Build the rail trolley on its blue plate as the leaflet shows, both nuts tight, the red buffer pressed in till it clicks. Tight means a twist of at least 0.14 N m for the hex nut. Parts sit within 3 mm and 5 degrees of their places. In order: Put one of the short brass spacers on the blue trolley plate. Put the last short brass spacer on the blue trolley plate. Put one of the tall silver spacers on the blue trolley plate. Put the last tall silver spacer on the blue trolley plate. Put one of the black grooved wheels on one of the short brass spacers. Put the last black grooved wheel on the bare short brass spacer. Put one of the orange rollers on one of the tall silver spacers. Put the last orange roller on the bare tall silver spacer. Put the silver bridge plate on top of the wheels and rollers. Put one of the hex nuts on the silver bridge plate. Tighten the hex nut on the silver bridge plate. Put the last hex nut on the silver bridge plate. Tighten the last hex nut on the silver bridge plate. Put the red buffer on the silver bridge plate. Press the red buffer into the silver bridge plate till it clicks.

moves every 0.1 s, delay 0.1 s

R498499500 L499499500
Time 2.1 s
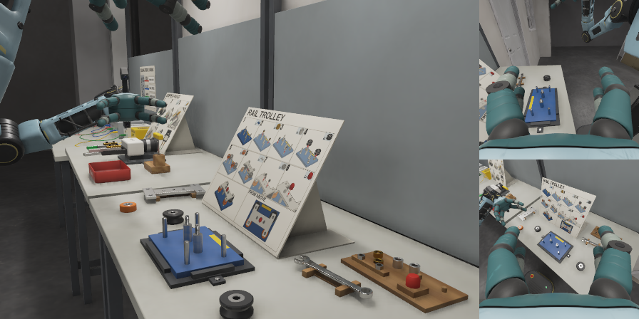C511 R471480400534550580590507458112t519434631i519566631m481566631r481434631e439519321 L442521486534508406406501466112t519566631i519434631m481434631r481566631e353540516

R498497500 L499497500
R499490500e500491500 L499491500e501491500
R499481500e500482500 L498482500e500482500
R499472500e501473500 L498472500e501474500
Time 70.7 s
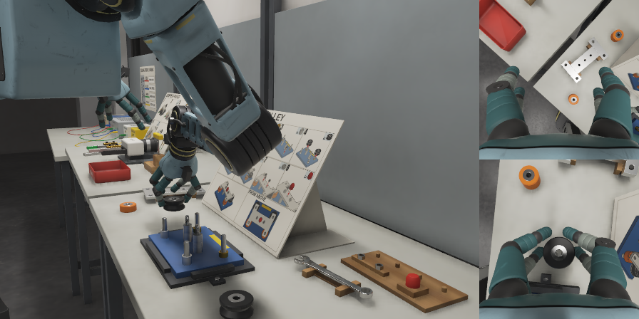C511 R461570501474586545586499551014t519482628i519513628m481530631r481469631e500522406 L421531552518589543592500460112t519566631i519434631m481434631r481566631e346508496

R531464447500508500500e529500452
R531467447500508500500e527497451
R529475450499507500500e524495454
R524492460499506500500
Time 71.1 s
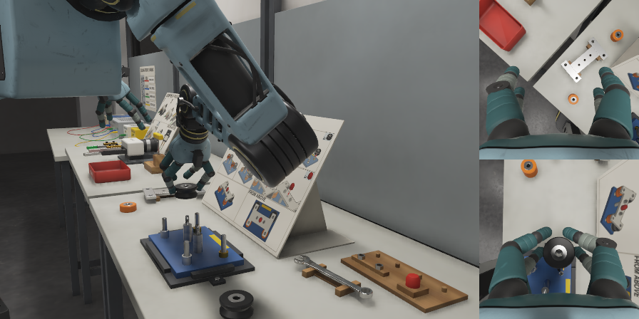C511 R471558484478585548590499543014t519482628i519513627m481530631r481469631e510522390 L421531552518589543592500460112t519566631i519434631m481434631r481566631e346508496

R517508471499505500500
R509518483
R503519492
R501513496
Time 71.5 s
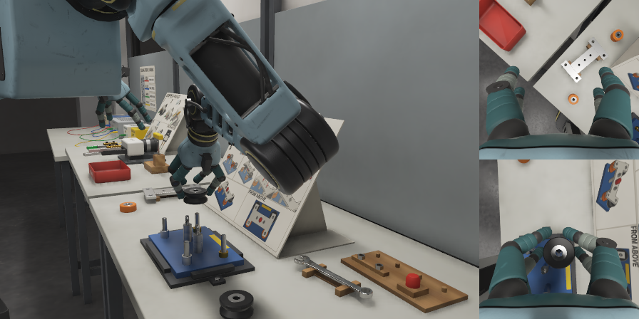C511 R476560475481585548592499538014t519482628i519513627m481530631r481469631e514522378 L421531552518589543592500460112t519566631i519434631m481434631r481566631e346508496

R500506498
hold
hold
hold
hold
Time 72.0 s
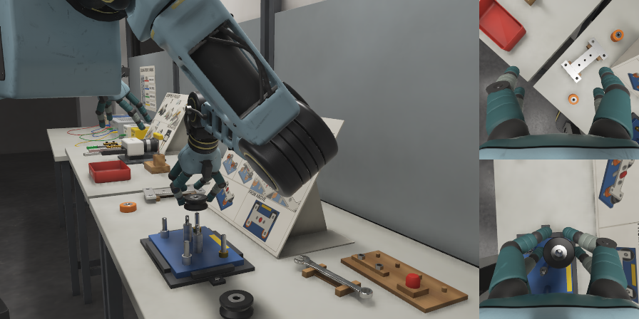C511 R476562475481586548592499538014t519482628i519513627m481530631r481469631e513522377 L421531552518589543592500460112t519566631i519434631m481434631r481566631e346508496

R500501498
R501503498
R501505497
R501506497
R501506497
R501506498
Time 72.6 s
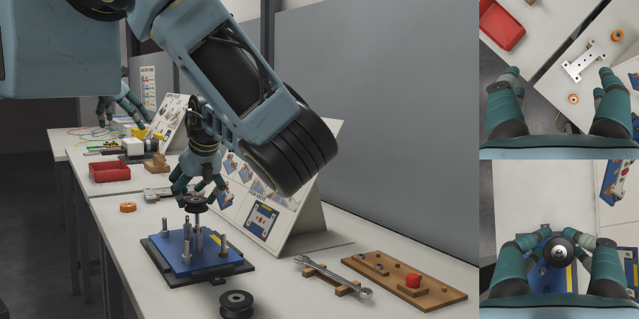C511 R476564475481586548592499538014t519482628i519513627m481530631r481469631e513522377 L421531552518589543592500460112t519566631i519434631m481434631r481566631e346508496

R501506498
R500506498
R500506498
R499506498
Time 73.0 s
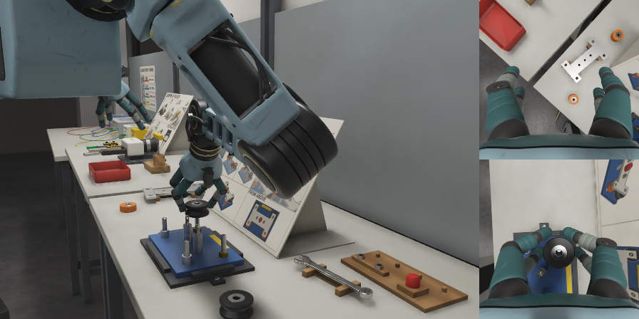C511 R477566474481586548592499538014t519482628i519513627m481530631r481469631e513522376 L421531552518589543592500460112t519566631i519434631m481434631r481566631e346508496

R499506498
R499507498
R500507498
R500507498
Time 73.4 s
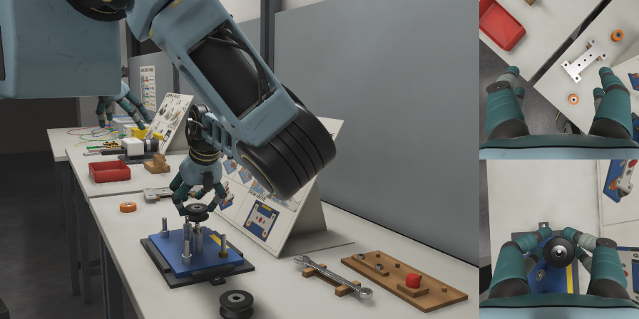C511 R476568475481586548592499538014t519482628i519513627m481530631r481469631e512523376 L421531552518589543592500460112t519566631i519434631m481434631r481566631e346508496

R500507498
R500507498
R500506498
R500506497
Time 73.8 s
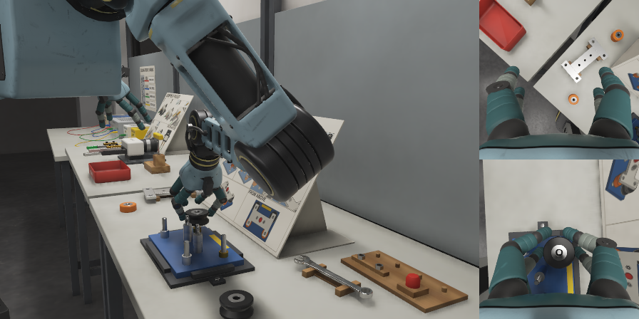C511 R476571475481586548592499538014t519482628i519513627m481530631r481469631e512523376 L421531552518589543592500460112t519566631i519434631m481434631r481566631e346508496

R500506497
R500505497
hold
R500501498
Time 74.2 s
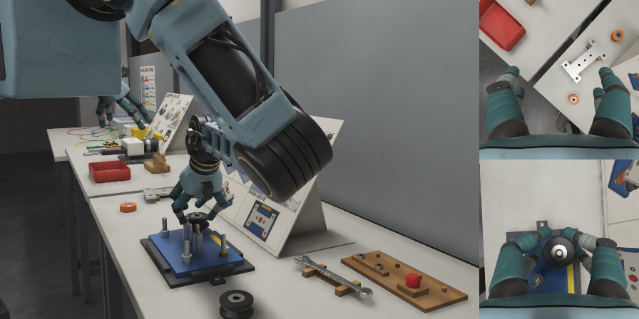C511 R476573475481586548592499538014t519482628i519513627m481531631r481469631e512524376 L421531552518589543592500460112t519566631i519434631m481434631r481566631e346508496

hold
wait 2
Ri500501501
Rt500495501i500506502m500488497r500513497
Rt500486503i500517504m500499500r500502500
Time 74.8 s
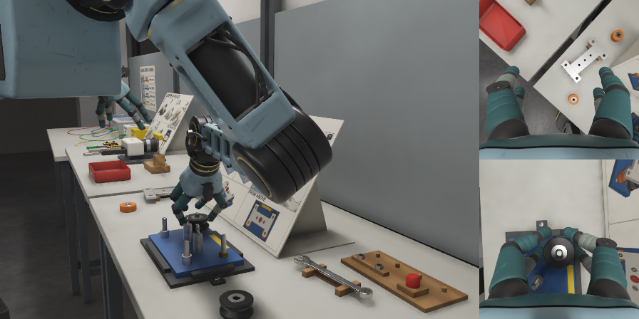C511 R476574475481586548592499538017t519482628i519514627m481531631r481469631e511524376 L421531552518589543592500460112t519566631i519434631m481434631r481566631e346508496

Rt500481503i500523504m500506500r500494500
Ri500520502m500507500r500493500
Rt500492500i500512501m500507500r500493500
Rm500504500r500496500
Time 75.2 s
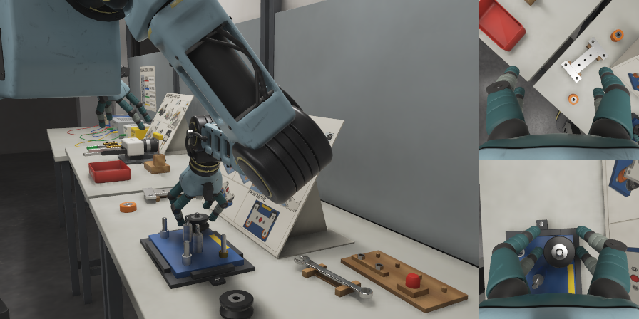C511 R476573474481586548592499538055t519464631i519534631m481536631r481464631e511524376 L421531552518589543592500460112t519566631i519434631m481434631r481566631e346508496

Rm500501500r500499500
R500499499
R500494499
R500486499
R500470498500499500500
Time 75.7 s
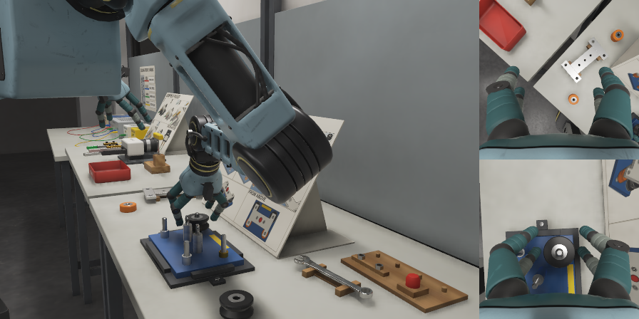C511 R476573474481586548592499538059t519462631i519537631m481538631r481462631e512524376 L421531552518589543592500460112t519566631i519434631m481434631r481566631e346508496

R501454497e509492503
R502440495500498500500e513489506
R504433493499497500500e515486509
R507430490499496500500
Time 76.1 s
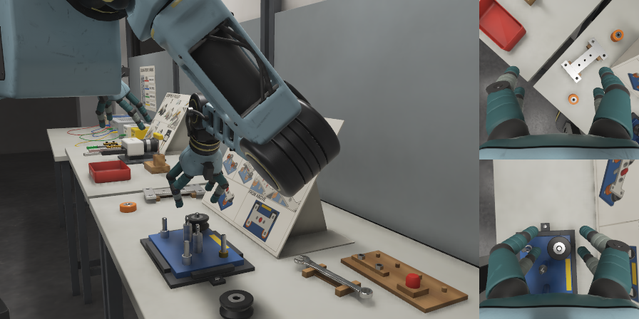C511 R477560474480586548592499539059t519462631i519538631m481538631r481462631e514521376 L421531552518589543592500460112t519566631i519434631m481434631r481566631e346507496

R509430488499496500500
R512432483499496500500
R515433479
R520435473499497500500
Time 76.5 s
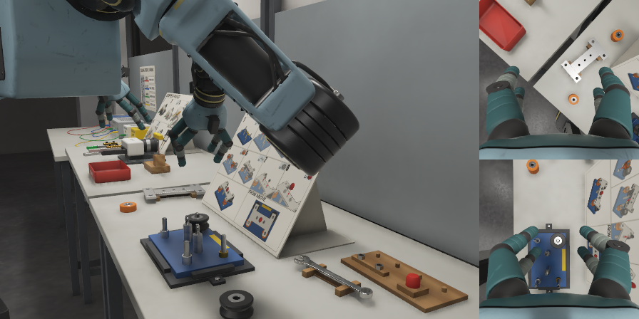C511 R479538471479586546590499543059t519462631i519538631m481538631r481462631e521515379 L421531552518589543592500460112t519566631i519434631m481434631r481566631e346507496

R524438468499497500500e520475490
R531444462499497500500e518475479
R538452458499497500500e516475467
R544464453499497500500e511475451
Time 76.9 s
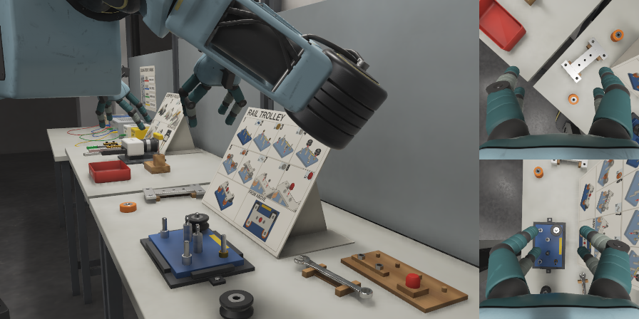C511 R488515459477586545589499546059t519462631i519538631m481538631r481462631e529505372 L421531552518589543592500460112t519566631i519434631m481434631r481566631e346508496

R547478449499497500500e504475438
R549495448499497500500e495475427
R549510449499497499500e486472422
R547524451
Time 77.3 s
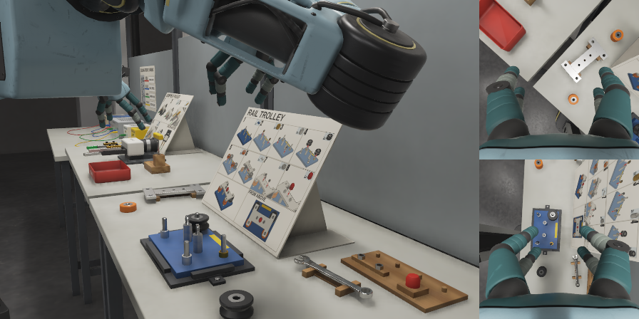C511 R503508443476586544587500548059t519462631i519538631m481538631r481462631e528497350 L421531552518589543592500460112t519566631i519434631m481434631r481566631e346508496

R544534453499498499500
R535538458499498499500e474465445
R526539463499498499500e472494463
R518541465499498499500e467524477
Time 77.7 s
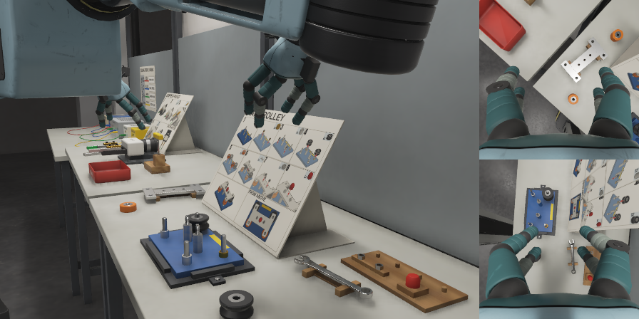C511 R516517430475586544587500550059t519462631i519538631m481538631r481462631e521486332 L421531552518588543592500460112t519566631i519434631m481434631r481566631e346507496

R511549463
R503556460498499499500
R491560459
R479558461498499499500
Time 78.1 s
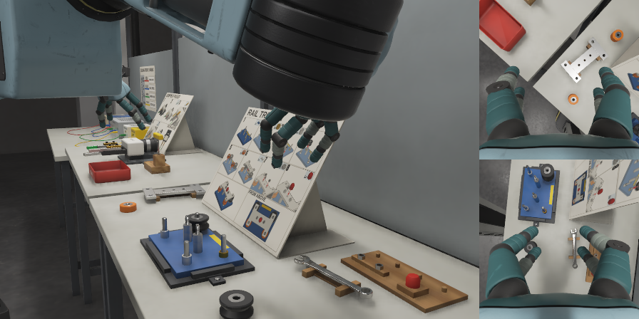C511 R521533419474586543585499552059t519462631i519538631m481538631r481462631e508496324 L421531552518589543592500460112t519566631i519434631m481434631r481566631e346508496

R468554465
R459550469
R453548473
R453545477498499500500
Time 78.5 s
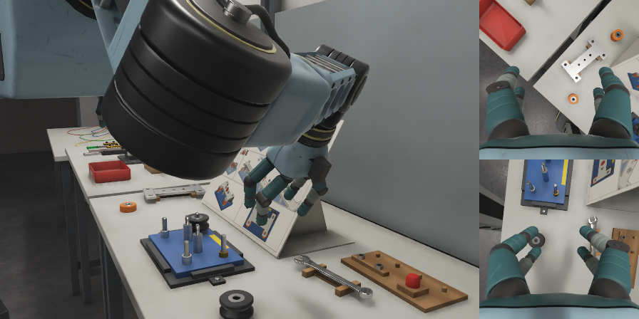C511 R512551407474587543585499553059t519462631i519538631m481538631r481462631e489502317 L421531552518589543592500460112t519566631i519434631m481434631r481566631e346507496

R460540482
R470535488499499500500
R483529493
R493523497
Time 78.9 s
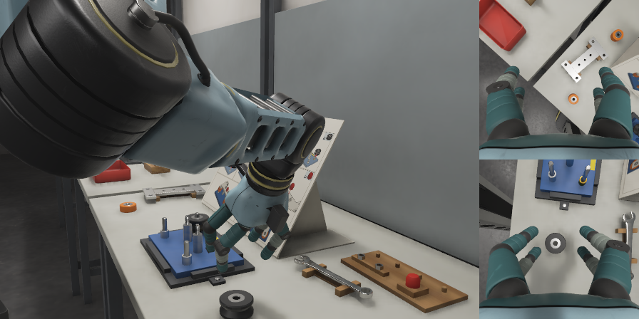C511 R499565401474587541584500554059t519462631i519538631m481538631r481462631e476500314 L421531552518588543592500460112t519566631i519434631m481434631r481566631e346507496

hold
R500506500
hold
hold
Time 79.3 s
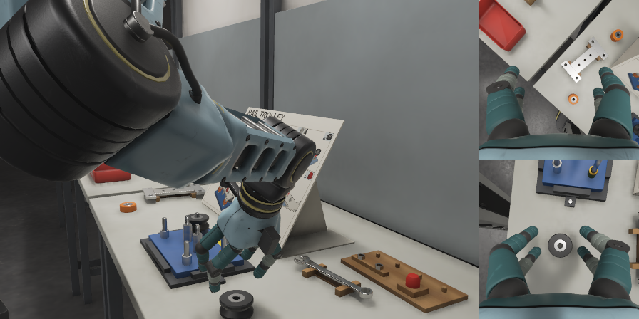C511 R497571400474587541584500554059t519462631i519538631m481538631r481462631e475501314 L421531552518588543592500460112t519566631i519434631m481434631r481566631e346507496

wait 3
R500500500
hold
hold
R499505502t500497500i500503500m500502500r500498500
R498511504
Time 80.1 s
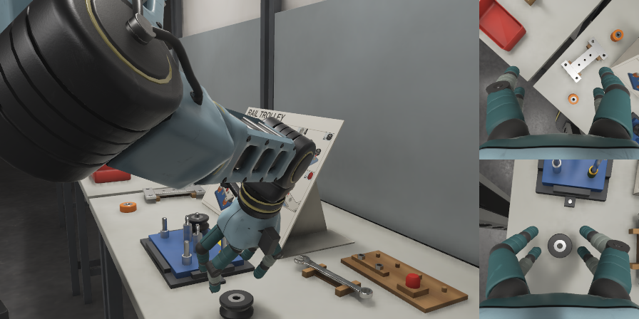C511 R497571400474587541584500554060t519462631i519538631m481538631r481462631e475501314 L421531552518588543592500460112t519566631i519434631m481434631r481566631e346507496

R498518504
R499522503
R499521501r500499500
R499516500e497508505
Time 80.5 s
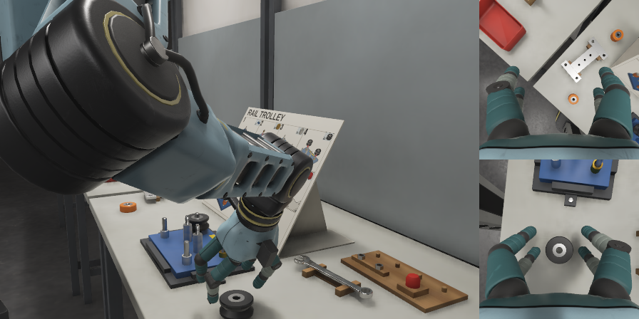C511 R496577402474587541584500554065t519459631i519540631m481540631r481460631e476504315 L421531552518588543592500460112t519566631i519434631m481434631r481566631e346507496

R500509499
hold
hold
hold
